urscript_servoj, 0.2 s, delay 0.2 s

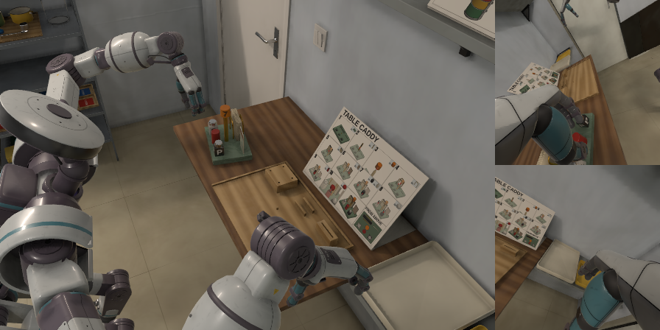R joints 113 75 -39 105 80 -95 24, 676 -497 335, 0 0 -100, 100 0 0, 119, tips 21 -14 152, 30 130 154, 6 130 155. L joints 144 92 -90 113 120 -77 -43, 558 457 199, 4 1 -100, -43 90 -1, 39, tips 21 -28 153, 34 -88 155, 9 -87 155. Torso joints 282. Camera 386 -908 1122, 21 71 -67, 96 -28 0
servoj([1.9699, 1.3104, -0.6793, 1.8388, 1.3879, -1.6538, 0.4272]) # right
rq_move(0) # right
set_thumb([0.021, -0.014, 0.152]) # right
set_index([0.030, 0.130, 0.154]) # right
set_middle([0.006, 0.130, 0.155]) # right
servoj([2.5101, 1.6119, -1.5775, 1.9747, 2.0947, -1.3454, -0.7490]) # left
rq_move(172) # left
set_thumb([0.021, -0.028, 0.153]) # left
set_index([0.034, -0.088, 0.155]) # left
set_middle([0.009, -0.087, 0.155]) # left
set_torso([0.282])

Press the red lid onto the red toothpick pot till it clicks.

servoj([1.9831, 1.3098, -0.6903, 1.8354, 1.3888, -1.6547, 0.4260]) # right
set_thumb([0.021, -0.013, 0.152]) # right
servoj([2.5523, 1.7380, -1.6074, 2.0776, 2.0258, -1.3204, -0.5760]) # left
set_thumb([0.022, -0.028, 0.154]) # left
set_index([0.033, -0.088, 0.155]) # left
set_torso([0.280])
